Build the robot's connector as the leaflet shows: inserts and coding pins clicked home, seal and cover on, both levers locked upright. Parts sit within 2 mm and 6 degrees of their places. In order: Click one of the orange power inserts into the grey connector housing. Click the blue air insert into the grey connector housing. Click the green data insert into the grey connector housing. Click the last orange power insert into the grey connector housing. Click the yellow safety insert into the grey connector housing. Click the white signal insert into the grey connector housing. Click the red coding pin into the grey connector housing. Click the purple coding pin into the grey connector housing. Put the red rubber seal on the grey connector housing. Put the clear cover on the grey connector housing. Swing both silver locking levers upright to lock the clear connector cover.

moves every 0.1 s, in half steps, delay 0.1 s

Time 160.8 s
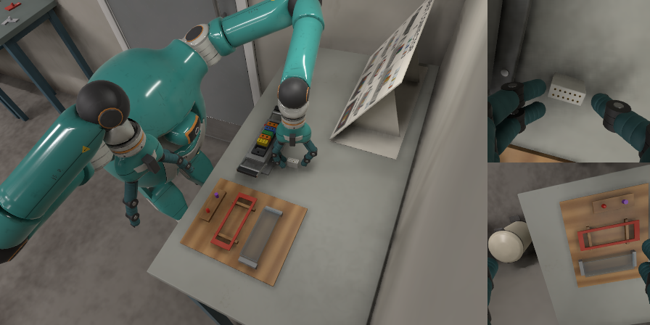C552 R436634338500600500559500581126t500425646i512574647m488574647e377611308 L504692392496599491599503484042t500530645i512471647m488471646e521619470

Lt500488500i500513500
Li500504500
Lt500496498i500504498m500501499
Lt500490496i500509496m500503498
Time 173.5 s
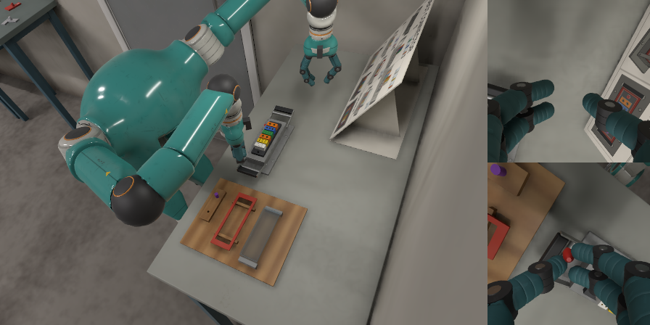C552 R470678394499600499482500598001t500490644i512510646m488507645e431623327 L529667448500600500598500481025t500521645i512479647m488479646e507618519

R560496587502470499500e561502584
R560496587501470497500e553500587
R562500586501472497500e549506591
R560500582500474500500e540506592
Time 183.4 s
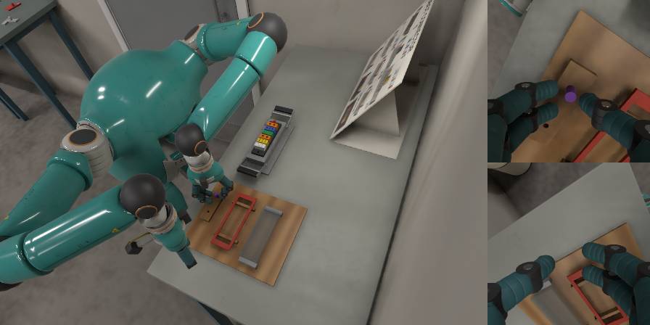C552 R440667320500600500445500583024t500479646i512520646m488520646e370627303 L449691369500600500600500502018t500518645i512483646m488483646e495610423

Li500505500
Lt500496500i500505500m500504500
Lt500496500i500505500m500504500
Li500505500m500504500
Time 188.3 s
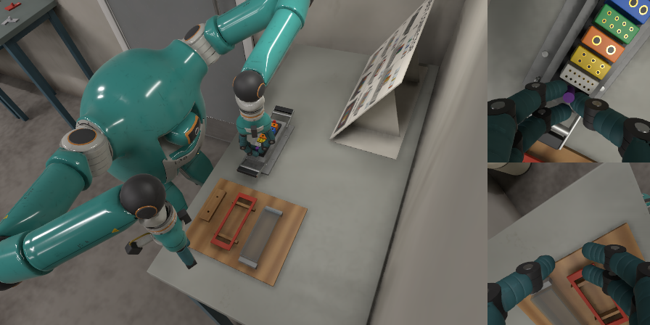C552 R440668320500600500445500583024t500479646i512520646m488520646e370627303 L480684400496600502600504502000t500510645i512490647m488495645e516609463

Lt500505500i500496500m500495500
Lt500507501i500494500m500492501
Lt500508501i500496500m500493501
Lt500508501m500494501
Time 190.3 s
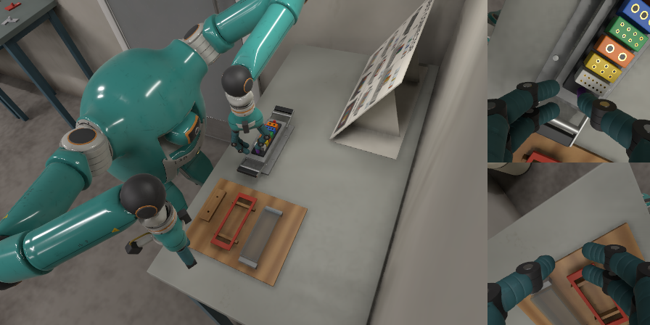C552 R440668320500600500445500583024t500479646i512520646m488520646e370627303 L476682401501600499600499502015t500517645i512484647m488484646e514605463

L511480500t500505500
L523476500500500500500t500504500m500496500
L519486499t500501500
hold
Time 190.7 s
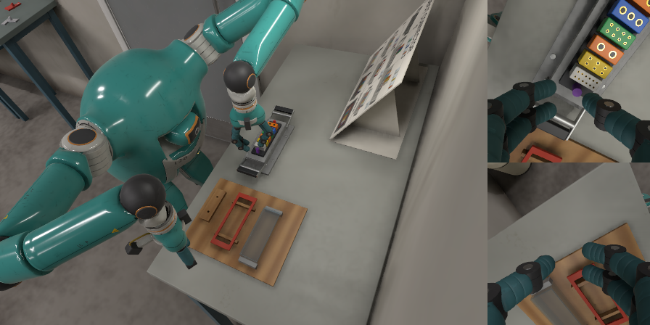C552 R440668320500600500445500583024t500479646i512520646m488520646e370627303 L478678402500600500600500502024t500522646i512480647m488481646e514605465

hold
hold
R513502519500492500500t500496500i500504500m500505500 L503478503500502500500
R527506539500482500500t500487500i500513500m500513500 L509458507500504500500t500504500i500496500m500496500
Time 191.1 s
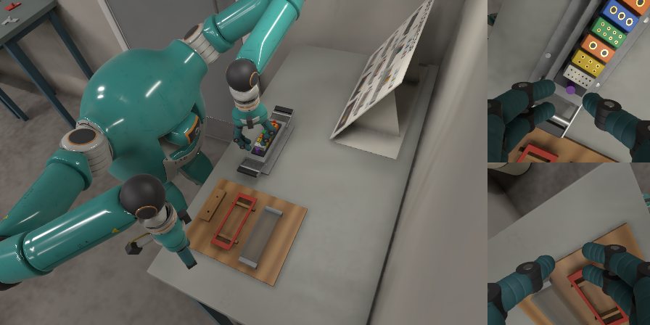C552 R440668320500600500445500583024t500479646i512520646m488520646e370627303 L479678401500600500600500502024t500521646i512480647m488480646e514605466

R540508556500474500500t500479500i500521500m500521500 L530466523500510500500t500512500i500488500m500488500
R548512567500470500500t500478500i500522500m500522500 L553482540500518500500t500520500i500480500m500480500e507508564
R551514575500468500500i500516500m500516500e577504506 L574490556500524500500t500519499i500481499m500480500e510518584
R551514575500466500500 L586490564500528500500e509526593
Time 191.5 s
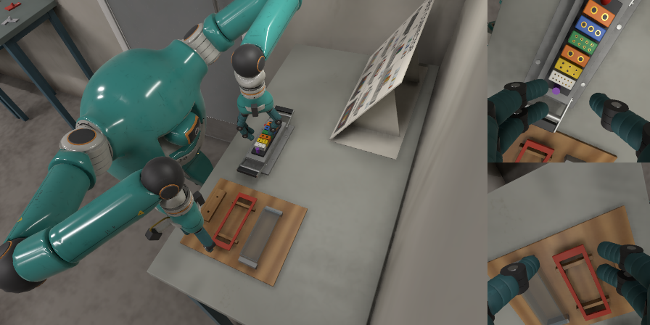C552 R448669331500600500431500572059t500461646i512537647m488537647e382629302 L485671406500600500600500494044t500531646i512470647m488471647e514604475

R550512571499468498500 L589492567500530500500t500506500m500493500e502526593
R545518564500470500500 L585496569502530499500i500497500
R534526551502476499500 L584494565502530499500
R521536535502484499500 L581492557502528499500
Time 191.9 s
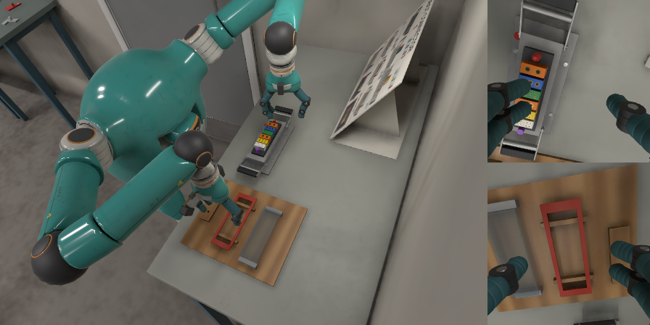C552 R459673347499600499415500553075t500453646i512546647m488545647e399630305 L504669421500600500596500473069t500544646i512458646m488457647e515610495

R509540518 L567494548499522498500
R504536505500498500500 L548496538499518498500
R502526499 L530498523502512499500
R502516499 L517498511
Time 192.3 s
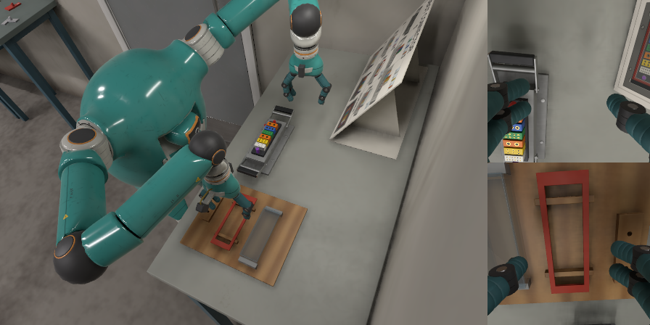C552 R462680352500600500412500547075t500453646i512546647m488546647e404634306 L519668432500600499590500456070t500544646i512457647m488457647e513615506

R500508500 L508500504
hold
hold
hold
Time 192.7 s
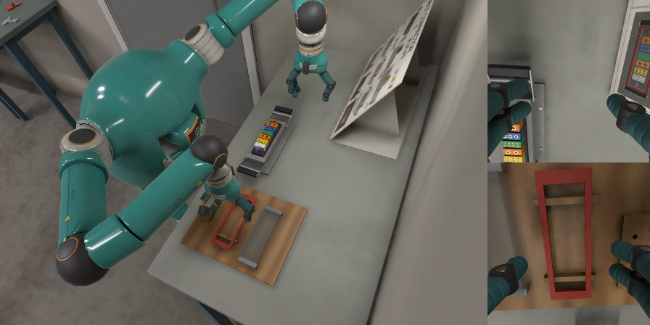C552 R462683352500600500412500547075t500453646i512546647m488546647e404635306 L521668434500600500589500454070t500544646i512457647m488457647e513615507

R499522498
R499544496
R499546496
R499536498
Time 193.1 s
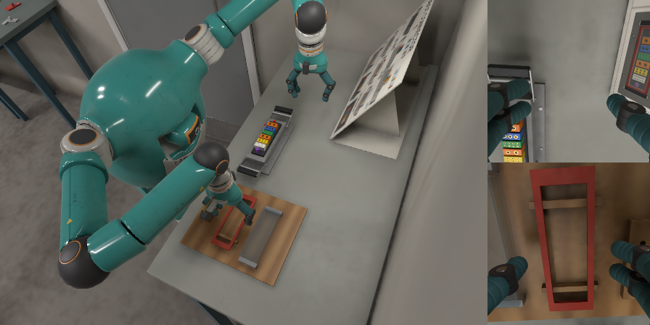C552 R462689351499600500412500547075t500453646i512546647m488546647e404638306 L521668433500600501589500454070t500544646i512457647m488457647e513615507

R502524499
R502514499
hold
hold
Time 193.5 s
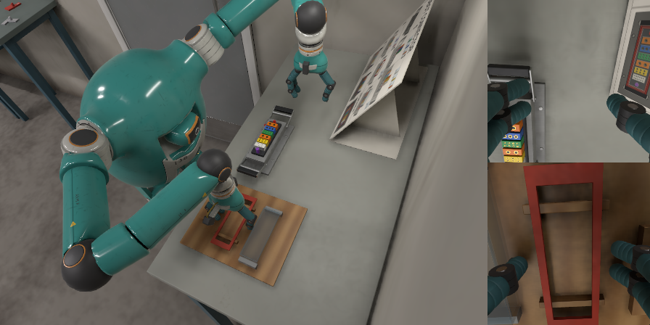C552 R462693351500600500412500547075t500453646i512546647m488546647e404641305 L521668433500600501589500454070t500544646i512457647m488457647e513615507

R500500500t500504500i500496500m500496500
Rt500512500i500488500m500488500
Ri500488500m500488500
Rt500511500i500488500m500488500
Rt500502500i500498500m500498500
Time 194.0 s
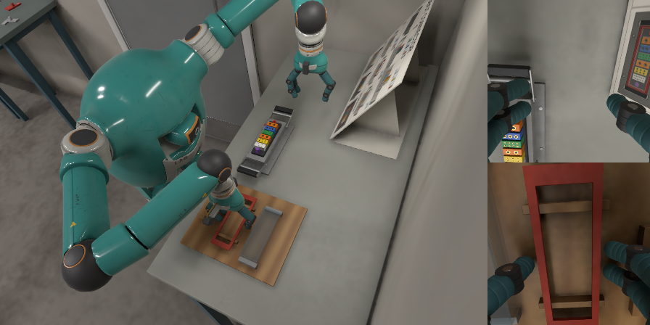C552 R462693351500600500412500547058t500462646i512537647m488537647e404641305 L521668433500600501589500454070t500544646i512457647m488457647e513615507

Rt500509498i500494499m500494499
Rt500518496i500488498m500488498
Rt500523493i500483496m500483496
Rt500521494
Rt500522494i500481496m500481496
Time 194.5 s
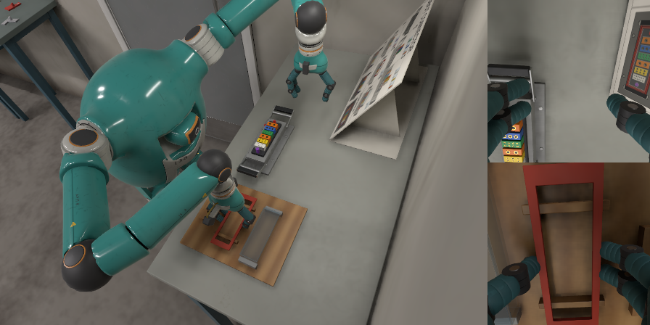C552 R462693351500600500412500547050t500467645i512534646m488534646e404641305 L521668433500600501589500454070t500544646i512457647m488457647e513615507

hold
R500492500
R500482500
R500474500
R500474500
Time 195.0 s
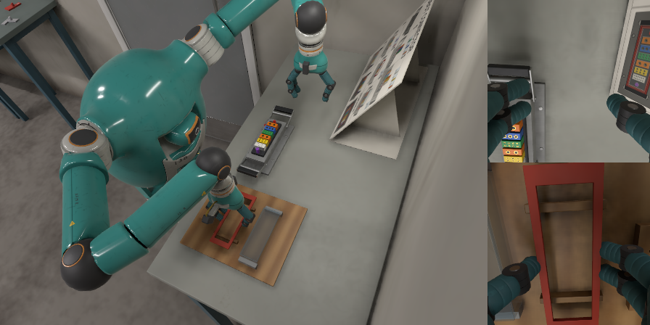C552 R462691351500600500412500547050t500467645i512534646m488534646e404640305 L521668433500600501589500454070t500544646i512457647m488457647e513615507

R500482500e498484501
hold
hold
hold
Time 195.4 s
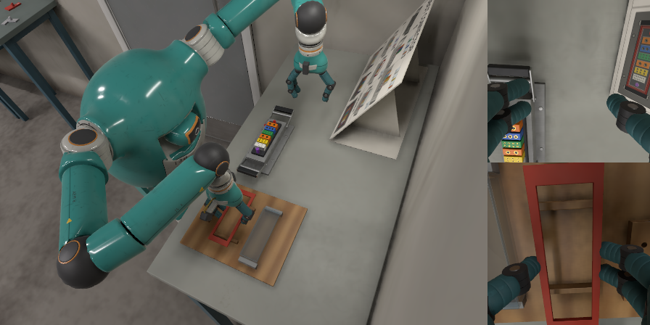C552 R462688351500600500412500547050t500467645i512534646m488534647e403637305 L521668433500600501589500454070t500544646i512457647m488457647e513616507

R510490526
R521478556501500502500
R532476582501500504500
R540478596501500504500
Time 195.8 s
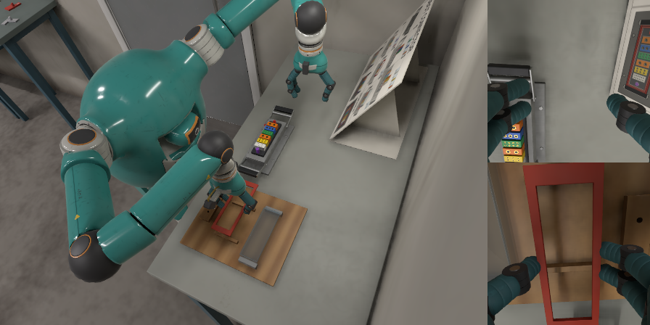C552 R465685359499600500412499547050t500467645i512534646m488534646e409637308 L521668433500600501589500454070t500544646i512457647m488457647e513616507

R543480604501500504500e594482563
R541480604502500506500e588480570
R540484607502500506500e584484578
R540488607501500504500e577488582 Le497494503
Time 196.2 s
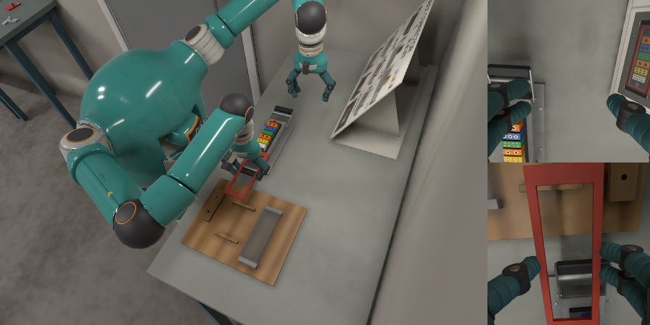C552 R474680382495600501412495547050t500467645i512534646m488534646e429633321 L521668433500600501589500454070t500544646i512457647m488457647e513616507

R535494596501500504500e563492579
R533494584e550492571
R534498579501498502500e546494573
R534500579501500504500e543498576
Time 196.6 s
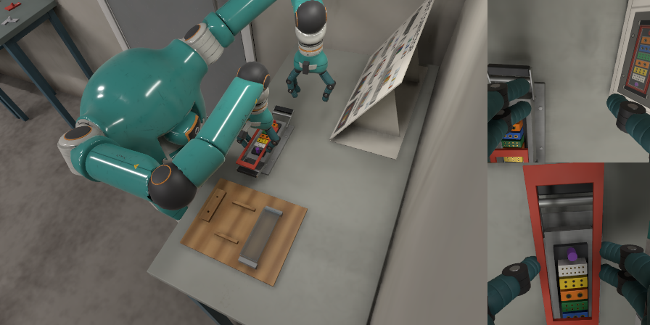C552 R481679402492600501412492547050t500467645i512534646m488534646e443631338 L521668433500600501589500454070t500544646i512457647m488457647e512614507

R525504563e529500560
R515512539
R508516516502500499500
R503516503 L500504500500502500500
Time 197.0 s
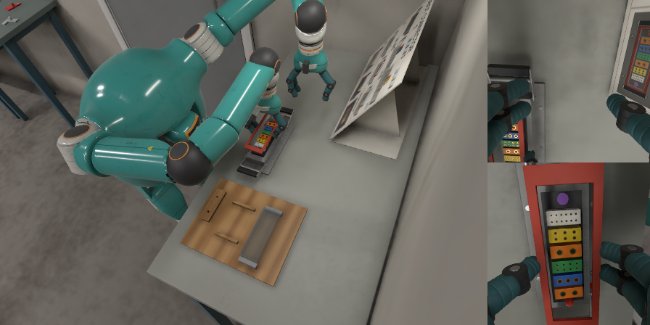C552 R486681414490599502412490547050t500467645i512534646m488534646e450631351 L521668434500600500589500454070t500544646i512457647m488457647e512614507

R502506499
R500502500
hold
hold
R500500500501500502500
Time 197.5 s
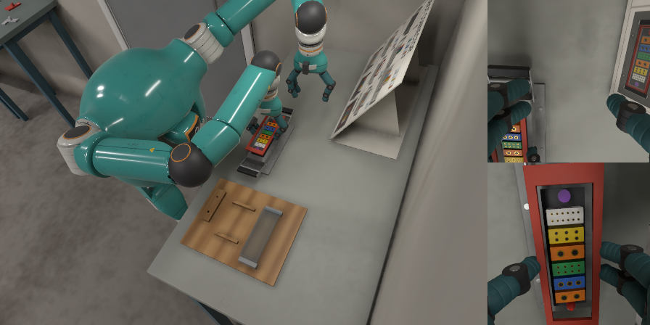C552 R486682414490599502412490547050t500467645i512534646m488534646e450632352 L521668434500600500589500454070t500544646i512457647m488457647e512614508

R502502499501500504500
R502508499
R503514501
R503516501
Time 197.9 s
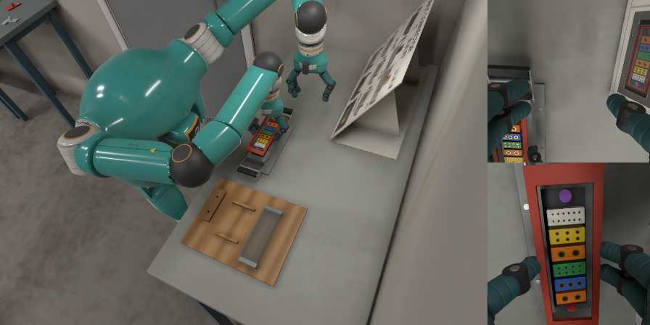C552 R487683414488599503412488547050t500467645i512534646m488534646e450633352 L521668434500600500589500454070t500544646i512457647m488457647e512614508

R504514500
R503510501
R500508500
R495506498
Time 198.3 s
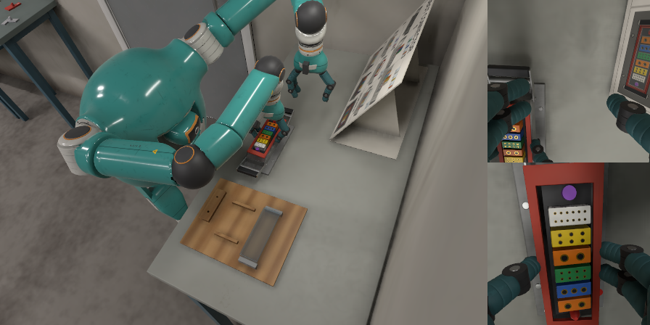C552 R487686415488599503412488546050t500467645i512534646m488534646e451635352 L521668434500600500589500454070t500544646i512457647m488457647e512614508

R492502496
R495504498500498494500
R497508499498498490500
R500510500498500488500
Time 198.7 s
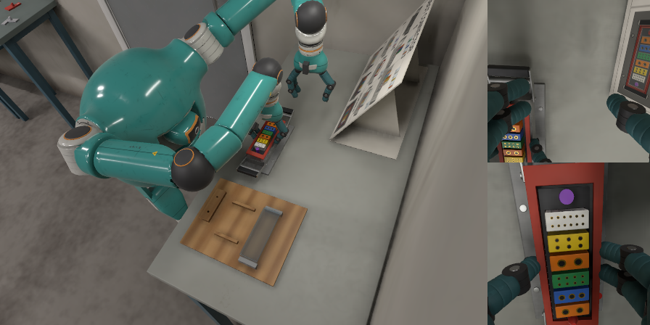C552 R487687414490600503412490546050t500467645i512534646m488534647e450635351 L521668434500600500589500454070t500544646i512457647m488457647e512614508

R502510499498500490500
hold
R500504500499500498500
hold
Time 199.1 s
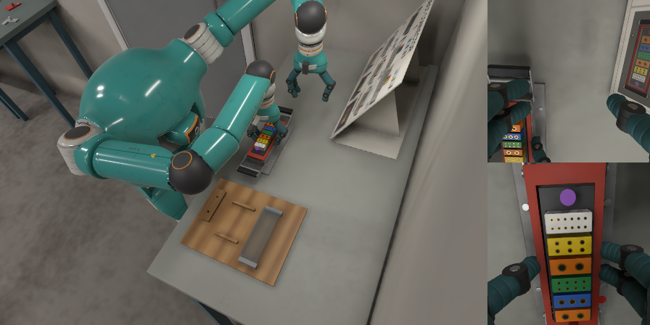C552 R487688414497600502411497546050t500467645i512534646m488534646e450635349 L521668434500600500589500454070t500544646i512457647m488457647e512614508

hold
Rt500516496i500486497m500485497
Rt500506499i500495499m500495499
Rt500499500i500501500m500501500
Rt500498500i500502500m500502500
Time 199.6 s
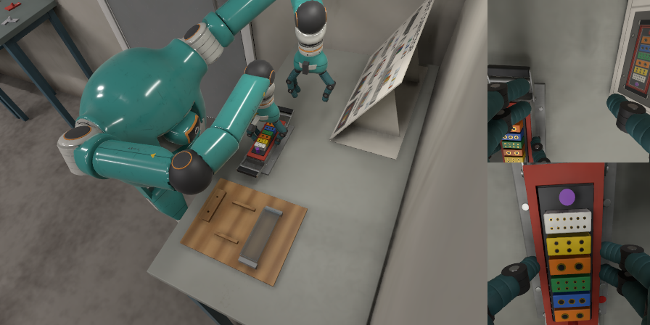C552 R487688414497600501411497546052t500465645i512535646m488535646e450635349 L521668434500600500589500454070t500544646i512457647m488457647e512614508

R502504499t500497500i500503500m500503500
Rt500496500i500504500m500504500
Rt500488500i500511500m500511500
Rt500490500i500512500m500512500
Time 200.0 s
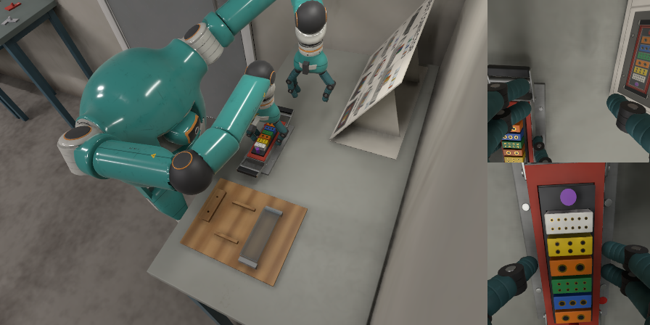C552 R487689414497600501411497546059t500462645i512538646m488538646e450636349 L521668434500600500589500454070t500544646i512457647m488457647e512614508

Ri500507500m500507500
Ri500502500m500502500
R500496500i500499500m500499500
R501470497
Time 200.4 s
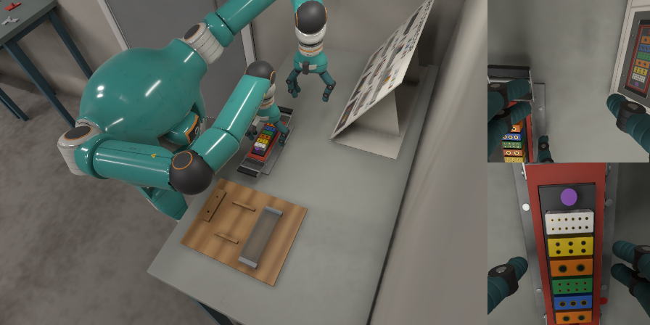C552 R487689414497600501411497546076t500453645i512547646m488547647e450636349 L521668434500600500589500454070t500544646i512457647m488457647e512614508

R502442493
R498426477e487454488
R492424456t500503500i500496500m500497500
R489442425t500505500m500496500
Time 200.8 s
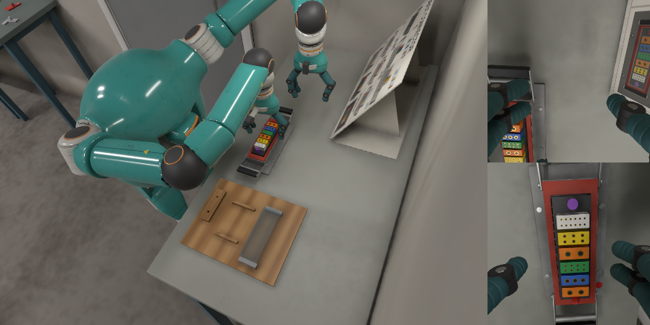C552 R487676410498600501411497546076t500453645i512546646m488546647e448630348 L521668434500600500589500454070t500544646i512457647m488457647e512615508

R488466400499500498500t500502500i500497500m500497500
R490490386t500506500i500495500m500495500
R489498385t500499500i500499500m500499500e445504427
R487500383498500501500
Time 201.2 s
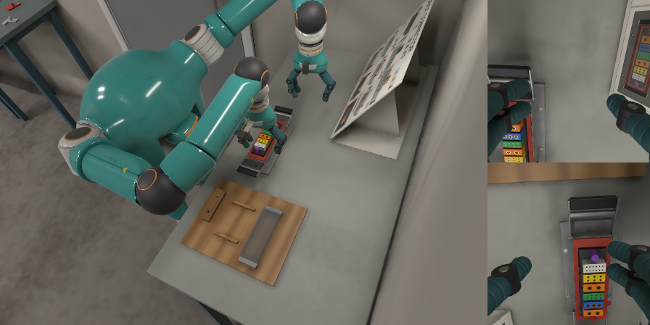C552 R484670388499600501411498546067t500458645i512542646m488542647e439627334 L521668433500600500589500454070t500544646i512457647m488457647e512615508

R487500383i500502500e438502437
R484500382497500499500m500501500e430486443
R484502382i500501500e430488449
R488502387e439504456
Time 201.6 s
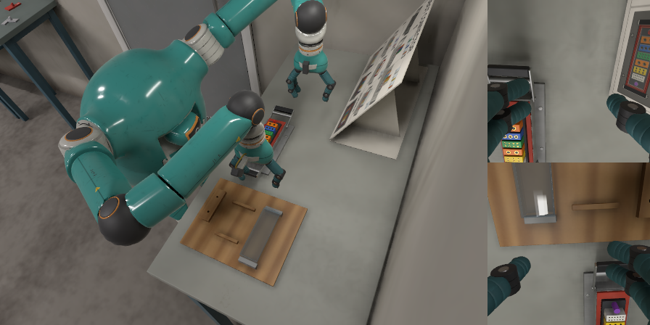C552 R481670363499600500411499546069t500456645i512543646m488542647e425626320 L521668433500600500589500454070t500544646i512457647m488457647e512615508

R491506395e449510466
R493520417
R496534442499500498500
R497548469
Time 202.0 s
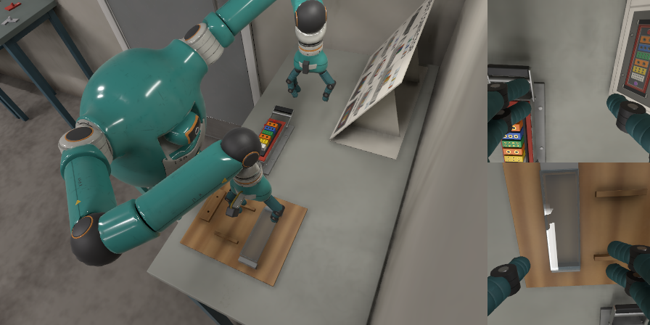C552 R479673342499600500411499546069t500456645i512543646m488542647e414628312 L521668433500600500589500454070t500544646i512457647m488457647e512614508

R498542490
R500530500
R501518502
R501508502
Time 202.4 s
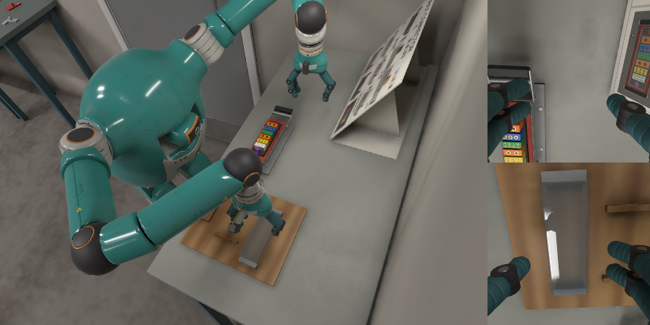C552 R479681340500600500411500546069t500456645i512543646m488542647e411633310 L521668434500600500589500454070t500544646i512457647m488457647e512614508

hold
hold
hold
R501522497500502500500
R500544496
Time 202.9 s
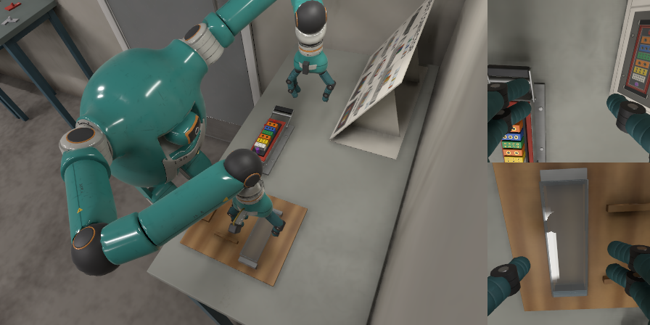C552 R479682340500600500411500546069t500456645i512543646m488542647e411633309 L521668434500600500589500454070t500544646i512457647m488457647e512614508

R499548496
R499536498e497510497
R500524500
R500512500
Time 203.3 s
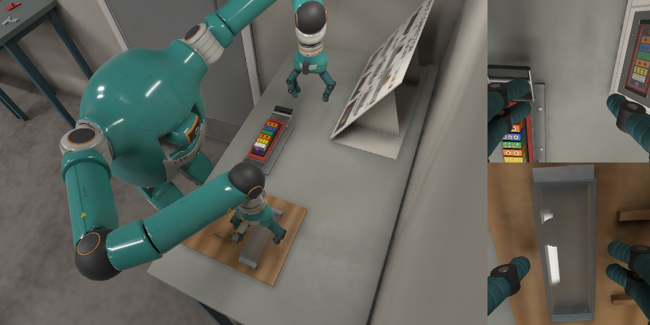C552 R479691339500600500412500547069t500456645i512543646m488542647e411637309 L521668433500600500589500454070t500544646i512457647m488457647e512614508

R499508498
hold
R500500500
Rt500505500i500496500m500496500
Rt500512500i500488500m500488500
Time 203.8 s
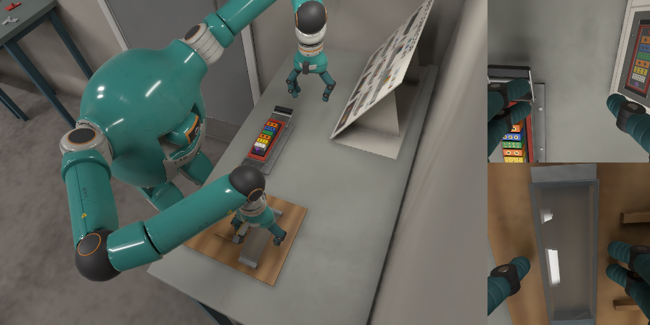C552 R479692339500600500412500547069t500456645i512543646m488542647e411638308 L521668434500600500589500454070t500544646i512457647m488457647e512614508

Rt500512500i500488500m500488500
Rt500512500i500488500m500488500
Rt500501500i500499500m500499500
Rt500506499i500495499m500495499
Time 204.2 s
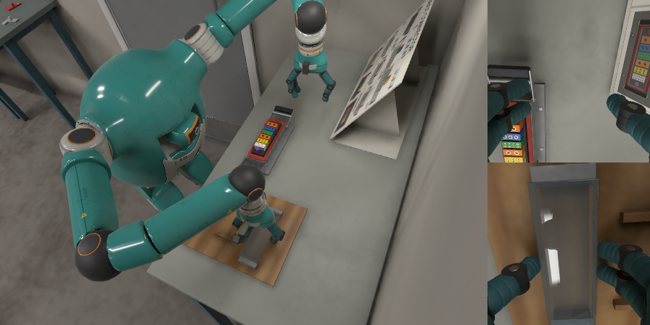C552 R479692339500600500412500547047t500467645i512532647m488531647e411638309 L521668434500600500589500454070t500544646i512457647m488457647e512614508

Rt500512497i500491498m500491498
Rt500517495i500487497m500487497
hold
Rt500516496i500487497m500486497
R500498500
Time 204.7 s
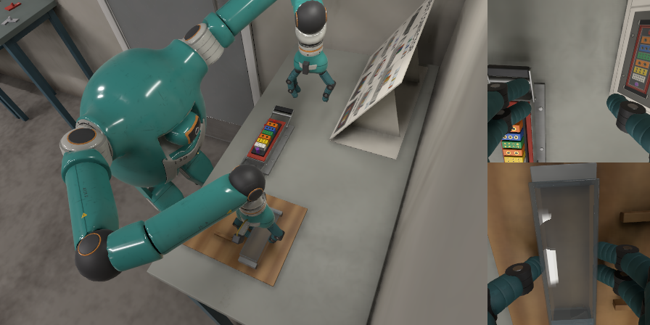C552 R479692339500600500412500547042t500470645i512530646m488530646e411638308 L521668434500600500589500454070t500544646i512457647m488457647e512614508

R500490500
R500482500
R500476500
R501474502
